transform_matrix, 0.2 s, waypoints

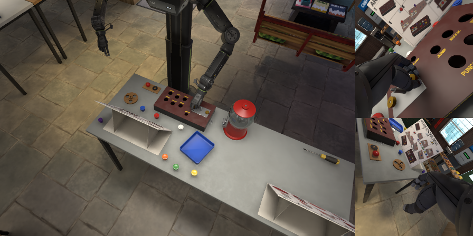R 396 -297 1013, 0 0 -100, 76 65 0, 50, tips 13 8 104, 20 71 106, 5 71 105, -8 34 56, -18 33 50. L 439 409 874, 1 -1 -100, -99 14 -1, 13, tips 14 -26 104, 19 -49 104, 5 -54 105, -8 -34 53, -17 -33 47. Base. Camera 1252 720 2090, -47 -25 -84, -48 88 0
right matrix: -0.646 0.763 -0.002 0.396 0.763 0.646 0.000 -0.297 0.001 -0.001 -1.000 1.013; gripper: 0.050; thumb: 0.013 0.008 0.104; index: 0.020 0.071 0.106; middle: 0.005 0.071 0.105; ring: -0.008 0.034 0.056; little: -0.018 0.033 0.050
left matrix: -0.145 -0.989 0.007 0.439 -0.989 0.145 -0.009 0.409 0.008 -0.008 -1.000 0.874; gripper: 0.013; thumb: 0.014 -0.026 0.104; index: 0.019 -0.049 0.104; middle: 0.005 -0.054 0.105; ring: -0.008 -0.034 0.053; little: -0.017 -0.033 0.047
base: 0.000 0.000 0.000

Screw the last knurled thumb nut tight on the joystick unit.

right matrix: -0.646 0.763 -0.003 0.397 0.763 0.646 0.001 -0.298 0.003 -0.002 -1.000 1.013; thumb: 0.013 0.007 0.105; middle: 0.005 0.070 0.105
left matrix: -0.356 -0.935 0.011 0.439 -0.935 0.356 -0.007 0.420 0.002 -0.013 -1.000 0.876; gripper: 0.000; thumb: 0.013 -0.037 0.101; index: 0.019 -0.048 0.103; middle: 0.005 -0.047 0.102; ring: -0.008 -0.034 0.051; little: -0.017 -0.033 0.046
